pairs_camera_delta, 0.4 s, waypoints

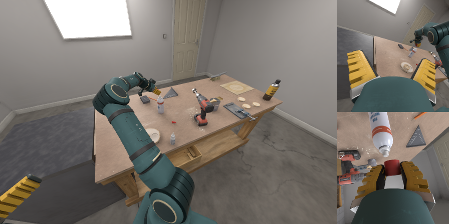R -87 -161 856, 56 22 80, -57 -60 57, 32. L -387 177 278, -14 -59 80, 96 -29 -4, 87. Camera 1555, 0 -76 -65

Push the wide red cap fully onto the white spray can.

R: position x=+19 y=+5 z=+6 rotation rx=-2.9 ry=+1.2 rz=-4.7 grip=-30 | L: position x=+0 y=+0 z=+0 grip=+1
